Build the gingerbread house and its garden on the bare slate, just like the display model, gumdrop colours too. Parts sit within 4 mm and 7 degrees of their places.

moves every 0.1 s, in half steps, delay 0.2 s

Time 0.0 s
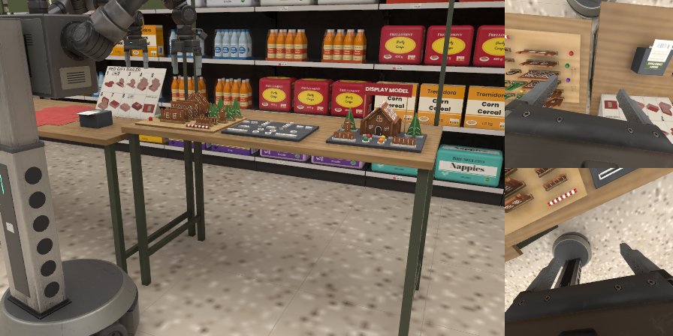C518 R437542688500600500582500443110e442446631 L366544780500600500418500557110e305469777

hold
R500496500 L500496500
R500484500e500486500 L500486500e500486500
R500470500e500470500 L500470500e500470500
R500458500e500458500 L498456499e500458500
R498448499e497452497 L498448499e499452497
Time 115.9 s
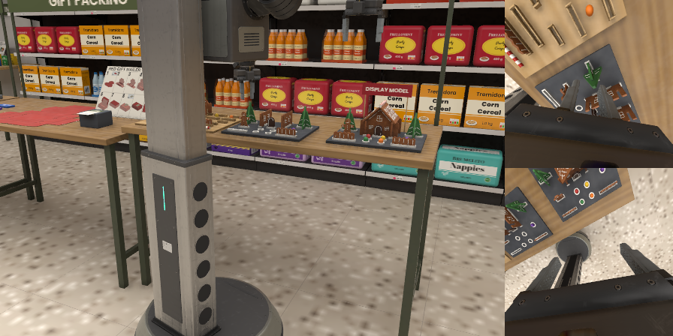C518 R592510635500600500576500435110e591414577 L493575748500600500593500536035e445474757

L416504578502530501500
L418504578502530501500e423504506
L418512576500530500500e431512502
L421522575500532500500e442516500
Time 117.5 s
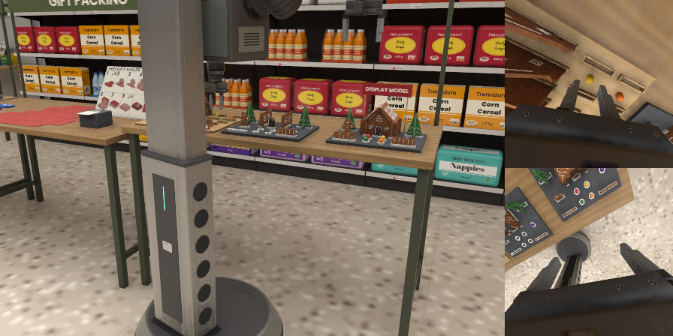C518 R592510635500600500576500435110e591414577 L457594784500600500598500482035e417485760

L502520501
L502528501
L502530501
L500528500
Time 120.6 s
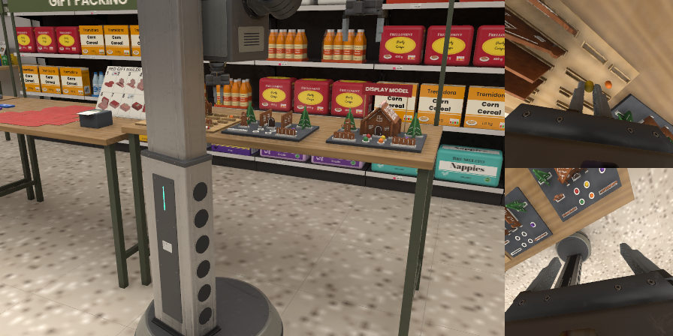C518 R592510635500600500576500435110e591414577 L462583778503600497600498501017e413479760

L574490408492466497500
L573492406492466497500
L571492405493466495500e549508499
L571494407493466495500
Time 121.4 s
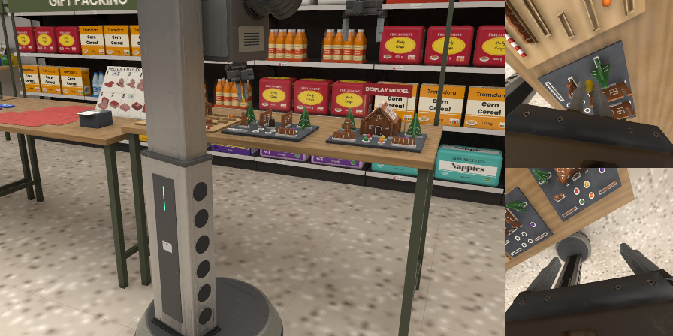C518 R592510635500600500576500435110e591414577 L493576740511599491587495549016e431481760

L574504410491466495500e579520478
L574512410491464495500e578526473
L572524416493462495500e576540468
L560548424493462495500e564556466
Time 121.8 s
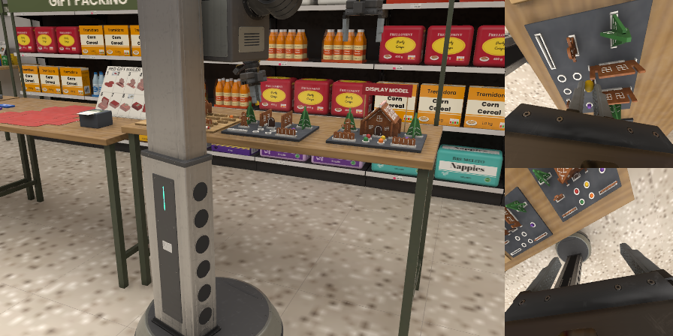C518 R592510635500600500576500435110e591414577 L508576722516598489572496569016e447486756

L545566442493466495500
L528576465495474496500
L511574487497482497500
L503556499499488497500
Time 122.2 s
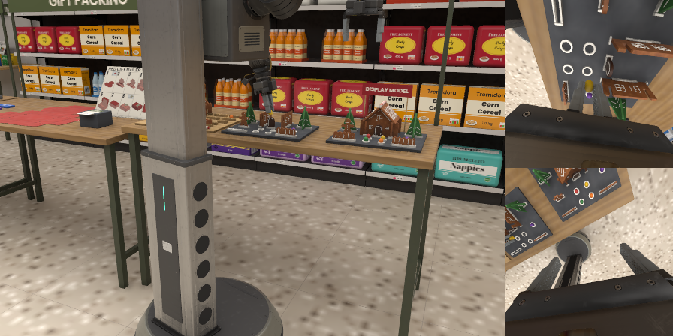C518 R593510635500600500576500435110e591414577 L521585706521597489552499586016e461496749

L499536502498494499500
L499516502500498500500
hold
hold
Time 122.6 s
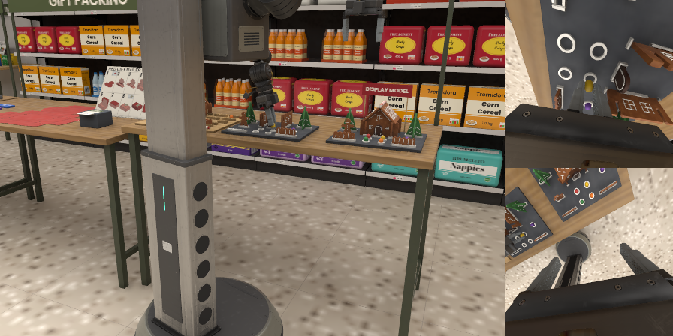C518 R592510635500600500576500435110e591414577 L523597704523597489543500590016e461506746

hold
hold
L500504500
L502510501
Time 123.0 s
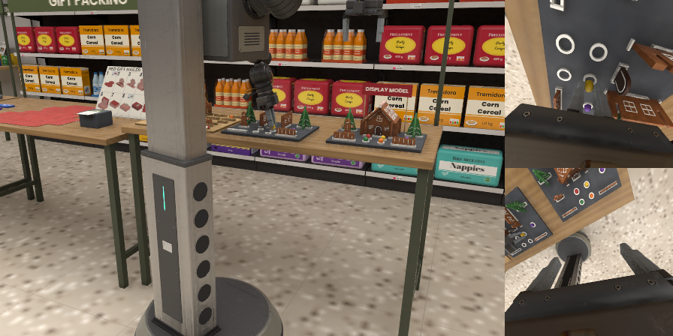C518 R592510635500600500576500435110e591414577 L523597704523597489543500590016e461506746

L503512499
L500510500
L497506501
L497506503
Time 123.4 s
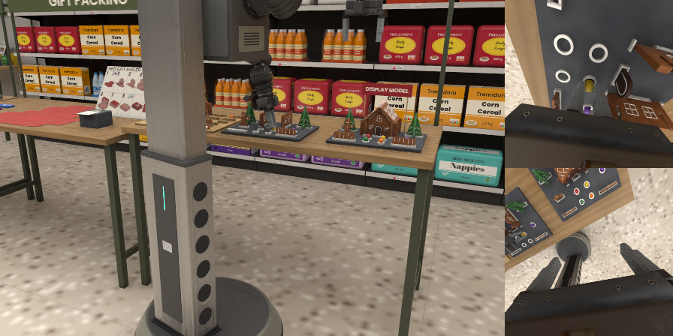C518 R592510635500600500576500435110e591414577 L523599704523597489543500590016e461508745

L497508503504500508500
L497508503507500515500
L499510502511500523500
L500512500513500528500
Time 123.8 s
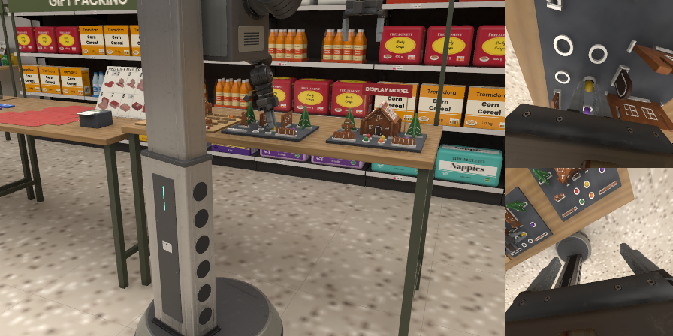C518 R592510635500600500576500435110e591414577 L523599704521597490543500590017e462508745

L503512499514500526500
L504512500509500521500
L504512500505500510500
hold
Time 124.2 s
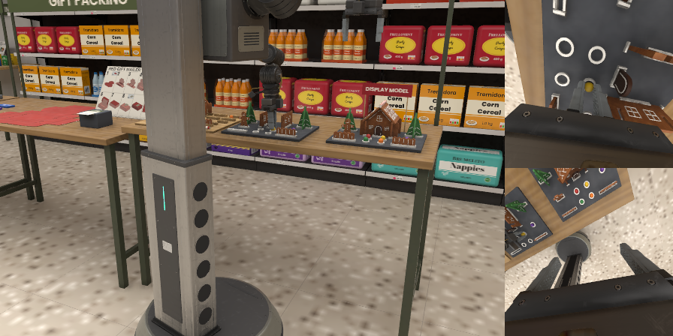C518 R592510635500600500576500435110e591414577 L522600705503600499543499590017e475505738

hold
hold
hold
L503506499496500492500
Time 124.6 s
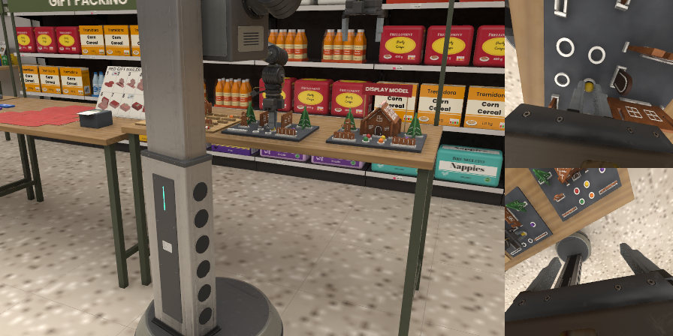C518 R592510635500600500576500435110e591414577 L522600705500600500543500590017e478504735

L503502497491500484500
L505496498486500474500e441506540
L505488498484500468500
L505486498486500474500
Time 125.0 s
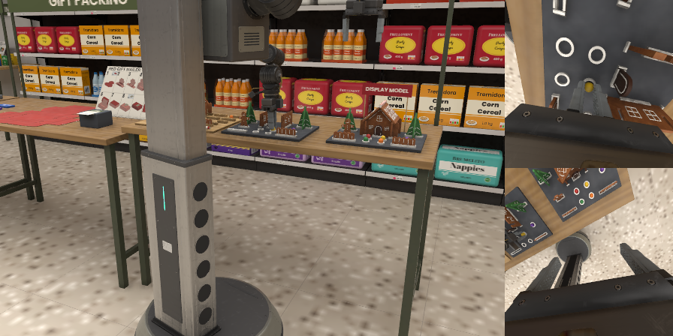C518 R592510635500600500576500435110e591414577 L522600704507600497543500590017e475505738

L502488501492500482500
hold
hold
hold
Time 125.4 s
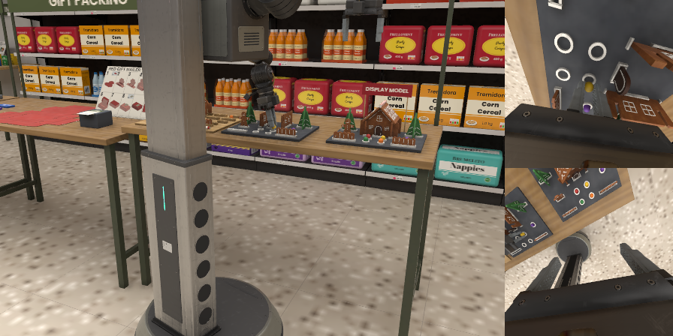C518 R592510635500600500576500435110e591414577 L523597704523597490543500590017e462506745

hold
hold
L498500499502500505500
L498500499504500512500
L499498497509500521500
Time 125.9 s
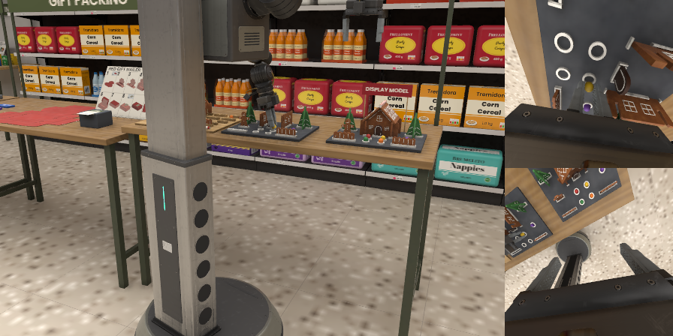C518 R592510635500600500576500435110e591414577 L523598704523597489543500590017e461506746

L499498497512500526500
L500498500513500528500
L499498502514500526500
L497496501511500521500
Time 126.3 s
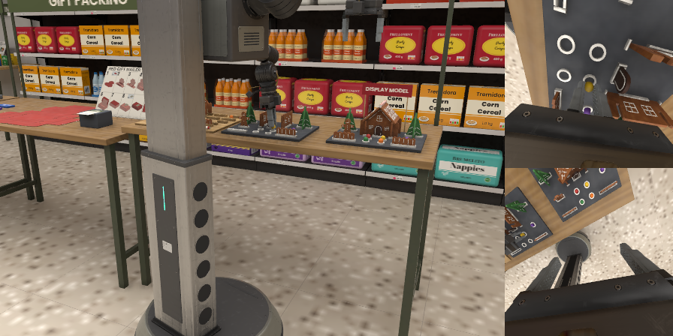C518 R592510635500600500576500435110e591414577 L523597704511599495543500590017e471504741

L497496501508500514500
hold
hold
hold
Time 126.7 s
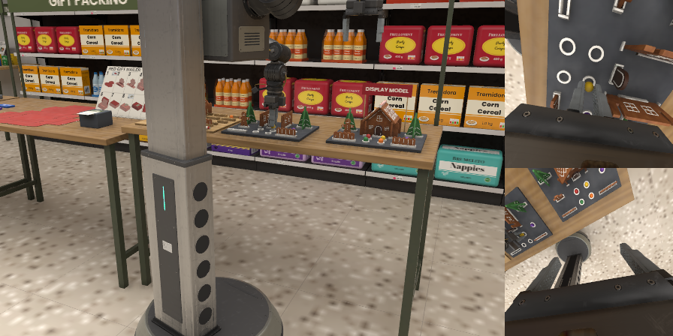C518 R593510635500600500576500435110e591414577 L523597705496600502543500590017e481502734

L498506499
L499512497
L498512499
L500510500
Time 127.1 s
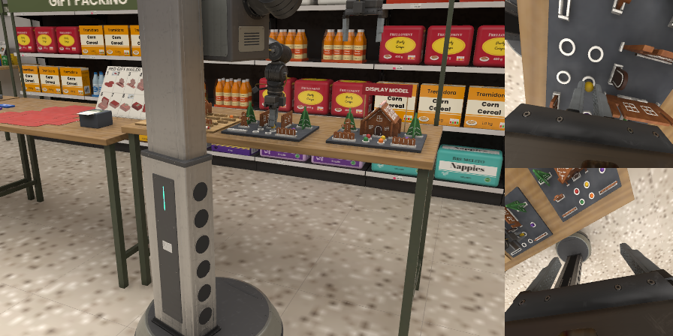C518 R592510635500600500576500435110e591414577 L522597705495600503543500590017e481502734

L499506502
L497504501
L496502500502500507500e517490489
L497504501507500515500e539482470
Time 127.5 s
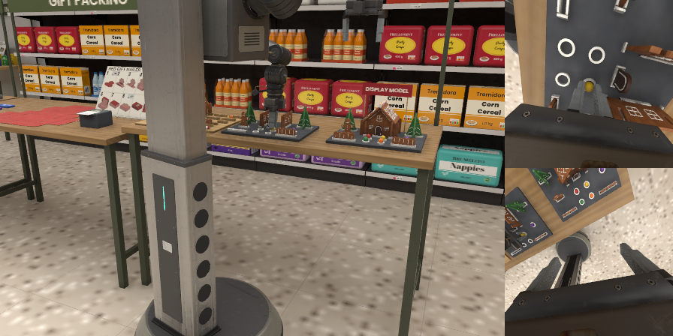C518 R592510635500600500576500435110e591414577 L522599704495600502543500590017e481503733

L500504500511500523500e560480448
L500504500513500528500e568482431
L500504500512500526500
L500502500510500519500e545494442
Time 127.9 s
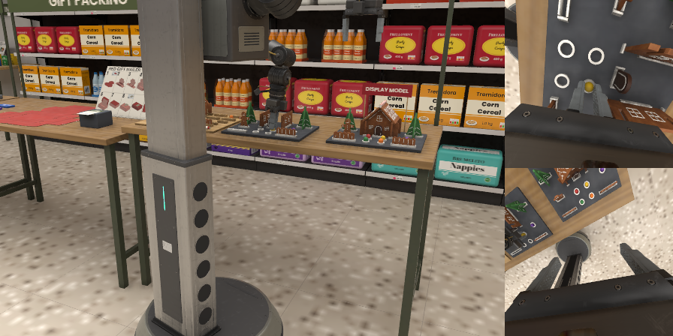C518 R592510635500600500576500435110e591414577 L522600705486599506543500590016e488501728

hold
hold
L499500502500500500500
hold
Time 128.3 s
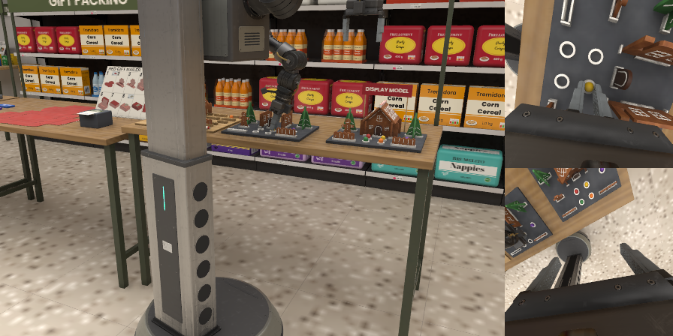C518 R593510635500600500576500435110e591414577 L522601704472595513543500590016e498499716

hold
L500500500502500501515
L498500499502500501511
L498500499500500500500
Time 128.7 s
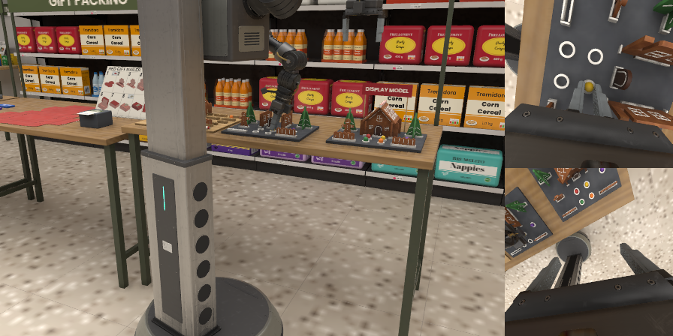C518 R592510635500600500576500435110e591414577 L522601705472595513543500590017e498499716

hold
hold
hold
hold
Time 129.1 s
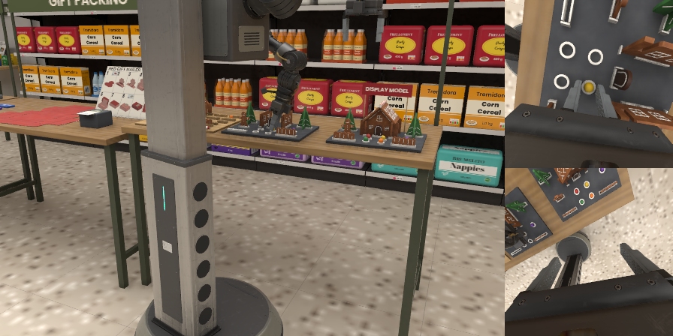C518 R592510635500600500576500435110e591414577 L522601705472595513543500590028e498499716

hold
L503486499500500500507e507482498
L505472498500502500500e511464498
L506450500498508499500e505448510
L500434504496514499500e498438523
L485428522495522496500e485420541
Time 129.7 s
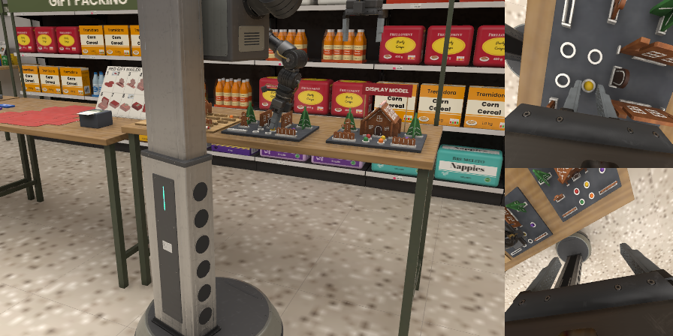C518 R592510635500600500576500435110e591414577 L523598704472595513543500590030e499496716

L470434540493530495500e469418555
L456444561491534497500e451428569
L448456572491536497500e434444574
L445470580491536497500e423466576
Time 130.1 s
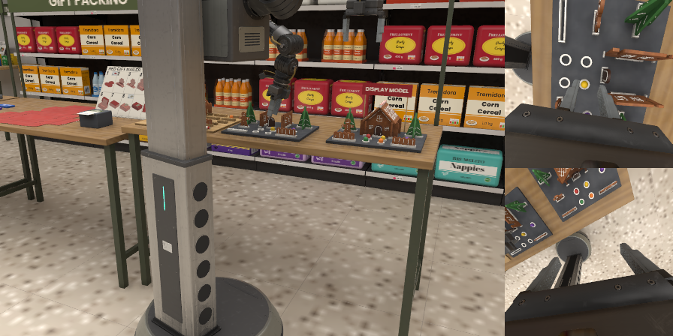C518 R593510635500600500576500435110e591414577 L520584708477596514556501583035e496481724

L443476585491536497500
L443484585491536497500
L443488585492536497500e406484563
L442490587493536495500e402496558
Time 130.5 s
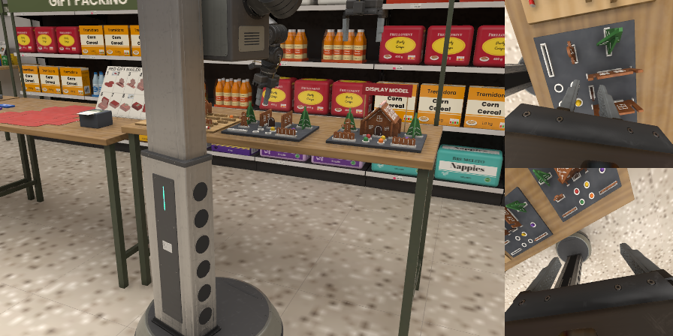C518 R592510635500600500576500435110e591414577 L509577724483598513576505565035e480472739

L441490589491538495500e398496552
L441490591491538495500e391498547
L440492589491536497500e391512541
L440494589491536497500e396510532
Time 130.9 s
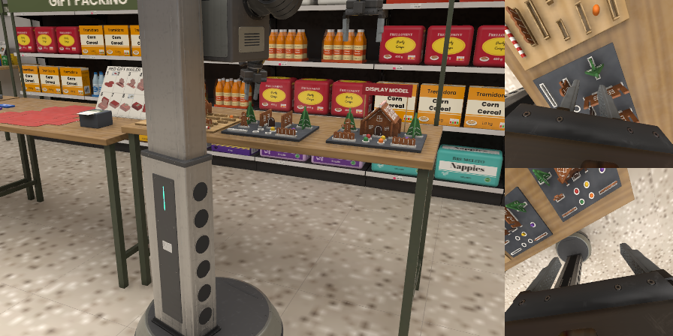C518 R592510635500600500576500435110e591414577 L498575743489599511590505543035e460469751

L442500583493536495500
L446512576493538495500
L454522566493538495500
L461542554493536495500e452538508
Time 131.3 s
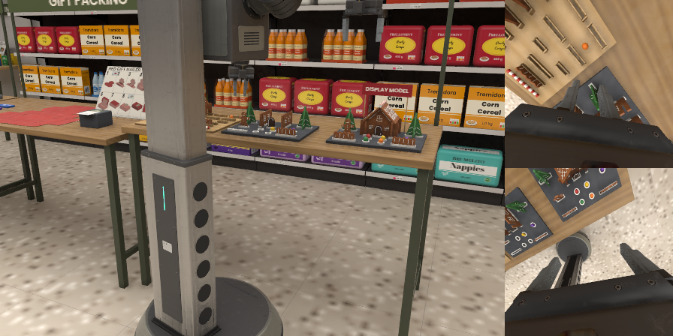C518 R592510635500600500576500435110e591414577 L485574761495600507598504517035e439470758

L468562541493532495500
L478572524494526498500
L490566509496518499500
L500550500499512497500
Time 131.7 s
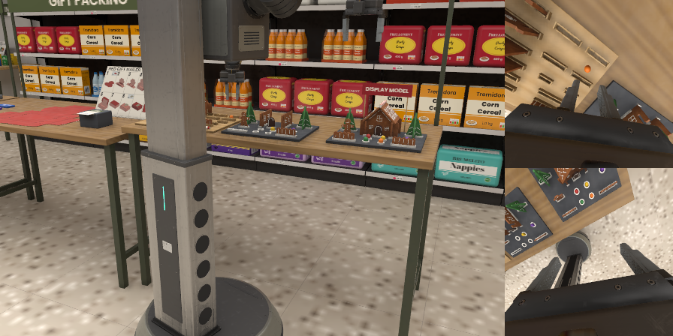C518 R592510635500600500576500435110e591414577 L477582772499600502600501492035e429477760

L503530497
L503514499
L500504500500500500500
hold
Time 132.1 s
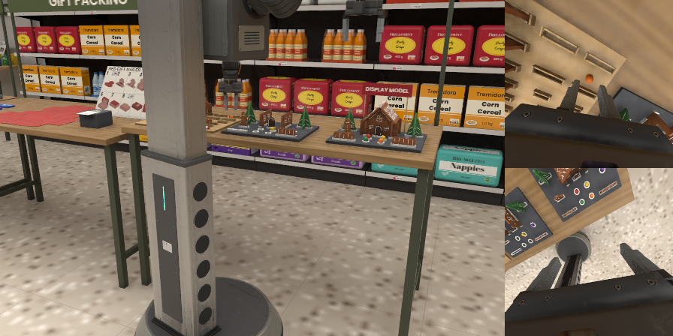C518 R593510635500600500576500435110e591414577 L476593774500600500598500482035e430484759

hold
hold
hold
hold
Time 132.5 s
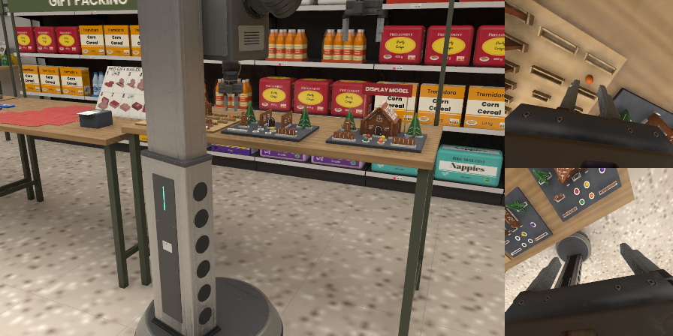C518 R592510635500600500576500435110e591414577 L476594774500600500598500482035e431484759

L501498498
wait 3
L500510500
L501522498
L501532498
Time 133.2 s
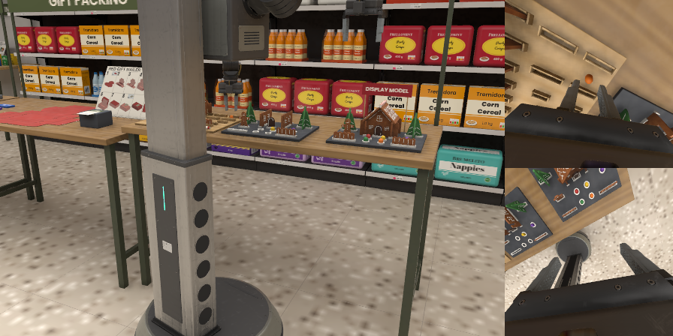C518 R592510635500600500576500435110e591414577 L476593774500600500598500482035e431484759

L500534500
L497532501
L499524502
L500512500
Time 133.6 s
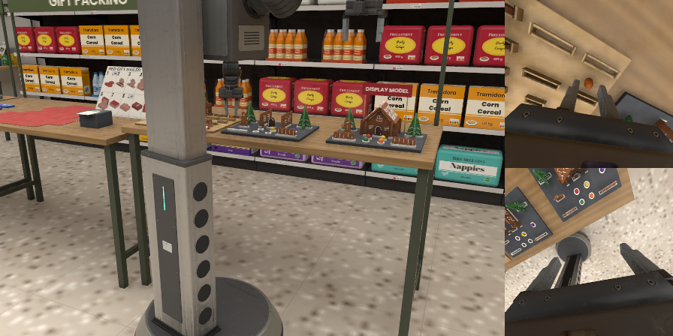C518 R592510635500600500576500435110e591414577 L476600773500600500598500482035e433488759

hold
hold
L500498500500500500477
hold
L500500500
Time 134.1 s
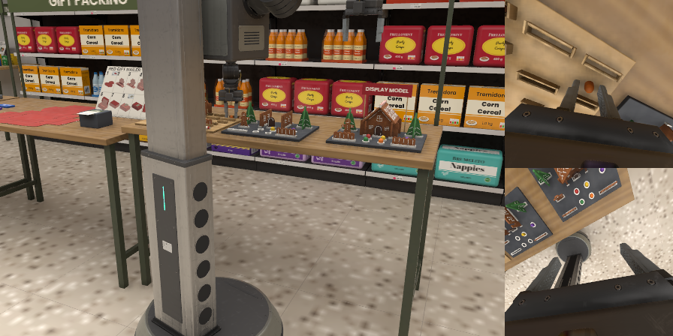C518 R592510635500600500576500435110e591414577 L476602773500600500598500482035e433491758

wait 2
L501500498500500500493
L501500498500500500504
L500500500
hold
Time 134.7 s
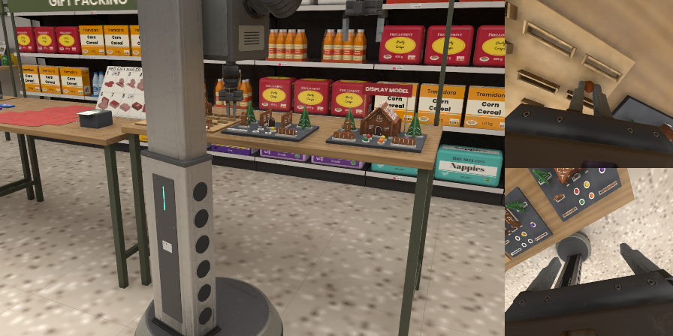C518 R592510635500600500576500435110e591414577 L476602773500600500598500482016e433491758

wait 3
L500484500500498500500
L500462500498496499500
L503428499498488499500
L503404491496480499500e475438510
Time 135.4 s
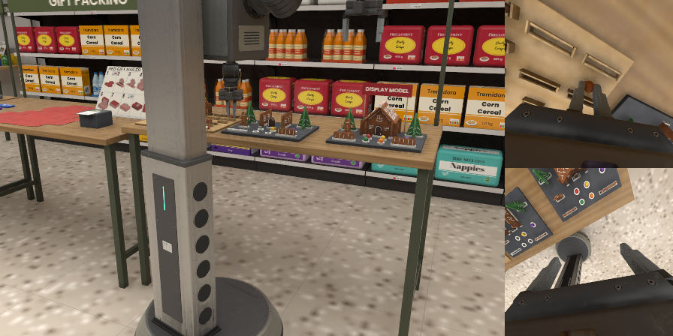C518 R592510635500600500576500435110e591414577 L476600773500600500599500483017e433490758

L511402470494472498500e473438505
Re498500499 L521416448492466497500e480452503
L534438425491462497500e493472502
L543462412491460497500e506492500
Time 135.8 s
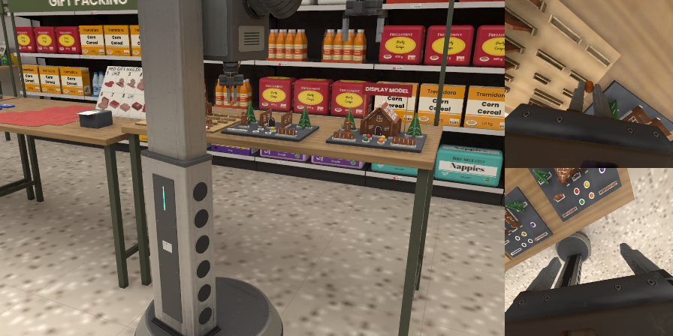C518 R592510635500600500576500435110e591414577 L478582770502600498600498499017e427479760

L551482404491460497500e522506499
L555496399491462497500e537512499
L556502395491462497500
L557508393491462497500
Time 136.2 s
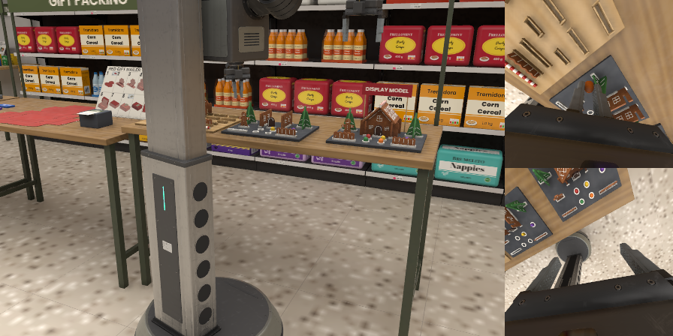C518 R592510635500600500576500435110e591414577 L487575751506600493596496527017e428476760

L554510394493462495500
L552510393493462495500
L552510393491462495500
L555512392491462497500e572530478
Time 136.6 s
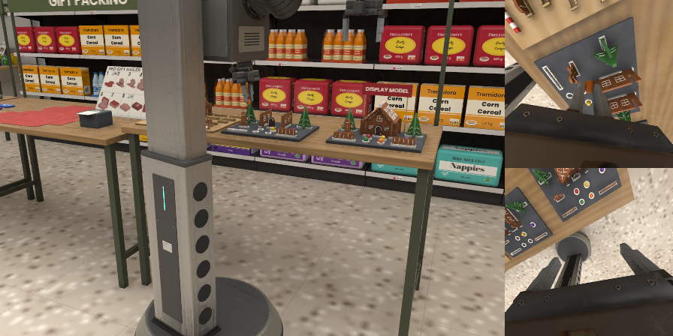C518 R592510635500600500576500435110e591414577 L498576729511599490585495552017e439481758

L551516395492462497500e576532473
L551522397493460495500e576540466
L549538407491460495500e568554461
L543554424491462495500e555560461
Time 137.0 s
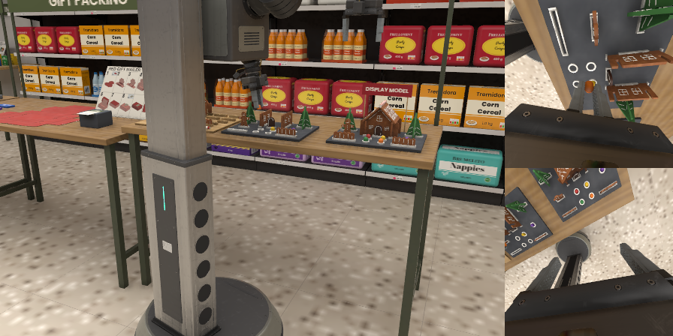C518 R592510635500600500576500435110e591414577 L509579707517598489567497574017e453488754

L529566451493470495500e531564467
L512568474497478497500e506564479
L503554492498486499500
L500536500498492499500
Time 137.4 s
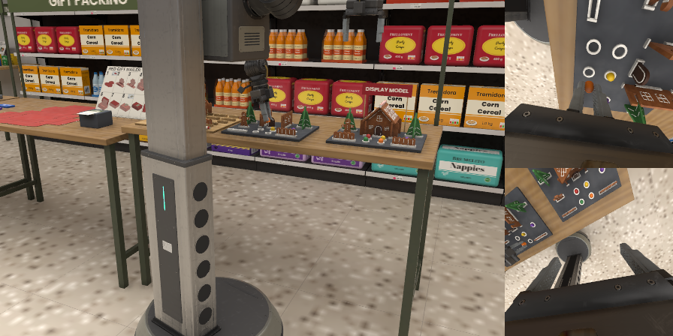C518 R593510635500600500576500435110e591414577 L517591693522597489547499588017e465500746

L499518502
hold
hold
hold
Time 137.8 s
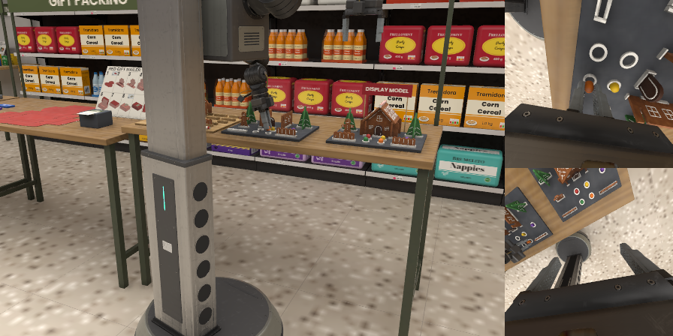C518 R592510635500600500576500435110e591414577 L517598693523597489543500590017e464507744

hold
L500504500
L500510500
L500512500
L500510500
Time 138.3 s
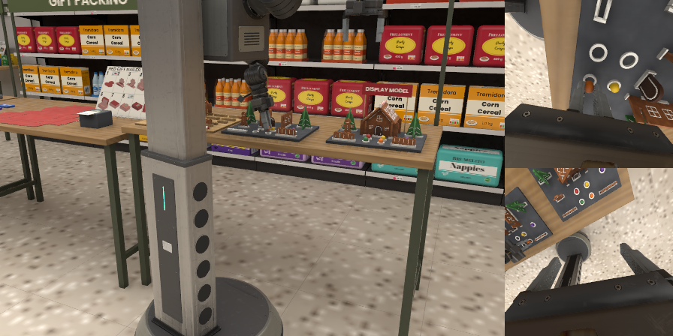C518 R592510635500600500576500435110e591414577 L517598693523597489543500590017e464507744

L499506502
L497504501
L497504501504500506500
L498504499507500515500
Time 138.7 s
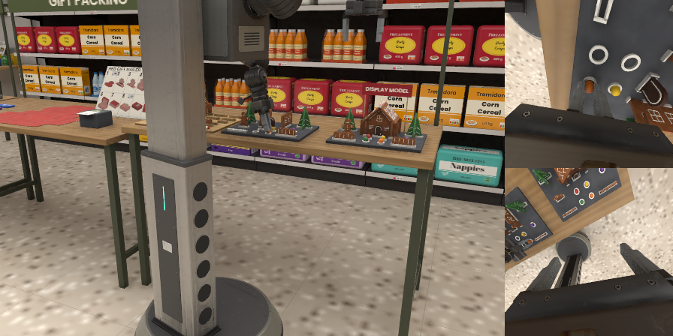C518 R592510635500600500576500435110e591414577 L517600693523597489543500590017e463509744

L500502500511500523500
L502502501514500526500
L502504501513500524500
L502502501509500521500
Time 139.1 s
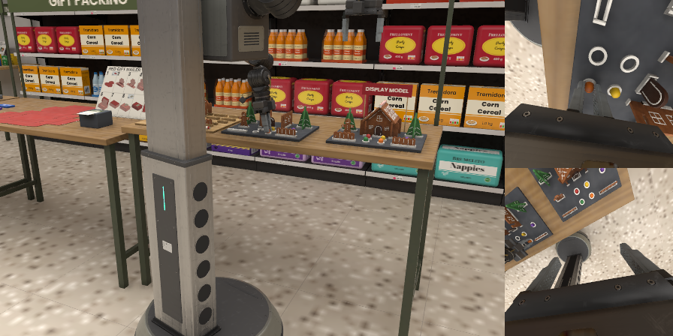C518 R592510635500600500576500435110e591414577 L517601693514599493543500590017e470507740

hold
L500500500503500503500
L498500499
hold
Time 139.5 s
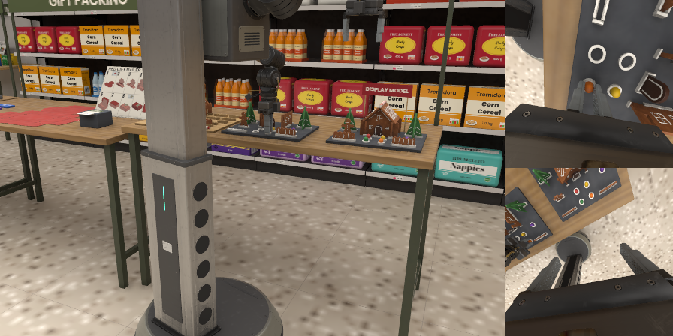C518 R593510635500600500576500435110e591414577 L517601693500600500543500590017e480506733

hold
L500500500500500500515
L500500500500500500510
hold
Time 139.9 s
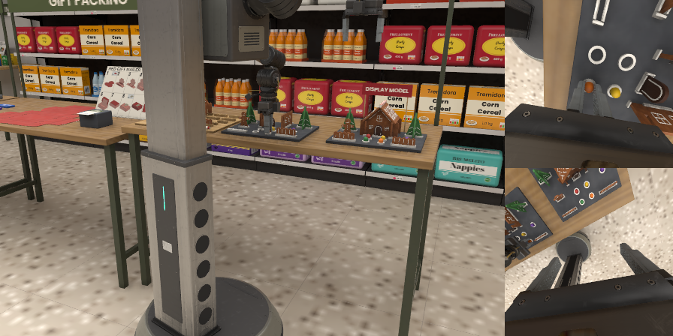C518 R592510635500600500576500435110e591414577 L517601693500600500543499590017e480506733

hold
hold
hold
hold
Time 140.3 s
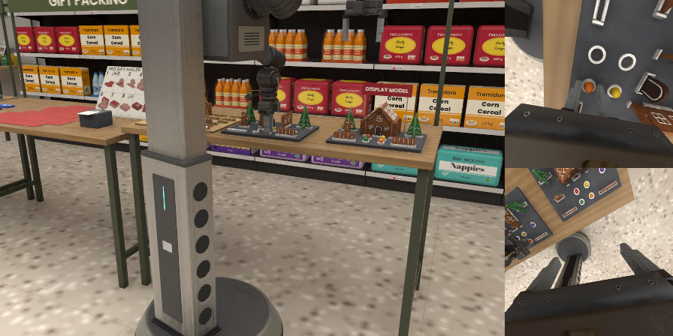C518 R592510635500600500576500435110e591414577 L517601693500600500543500590027e480506733

hold
L500484500500500500508
L499470502
L494464504
L484468509498502499500
L455470524496504499500e462472539
